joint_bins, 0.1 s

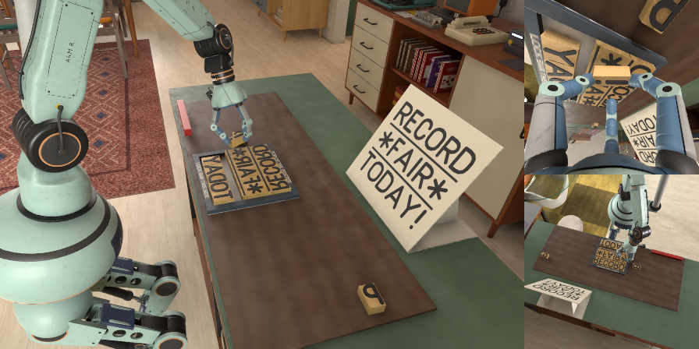R joints -25 8 119 -35 47 54, 388 88 890, 17 -30 -94, 98 -5 19, 48, tips 0 -35 147, 29 19 147, -23 13 145. Torso joints 165. Base. Camera 192 -799 1435, 23 77 -60, 96 -28 0

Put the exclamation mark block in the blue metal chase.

123 126 134 132 133 153 60 128 128 128 128 128 128 128 128 128 128 128 128 128
